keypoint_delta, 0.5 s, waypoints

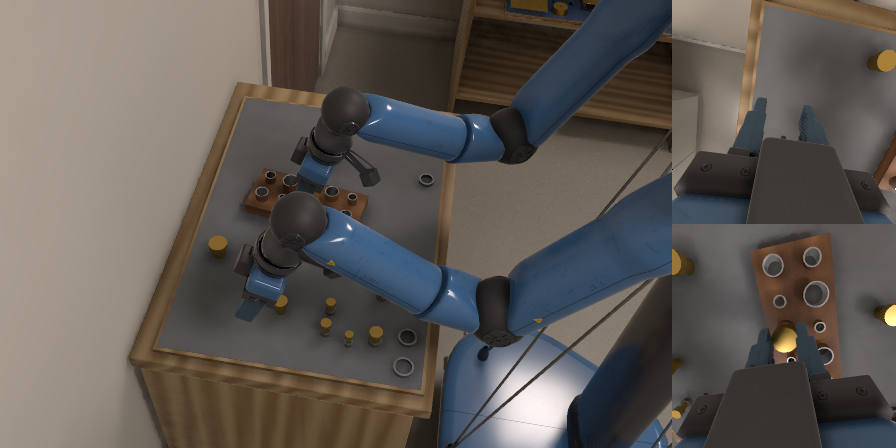R -19 989 866, -28 96 8, 31 1 95, 29. L -96 958 618, -34 94 5, 16 0 99, 40. Base. Camera 1070, 3 78 63, 100 -4 0

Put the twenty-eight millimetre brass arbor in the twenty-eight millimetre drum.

R493512503515503504509503485 L500500500 B500500500
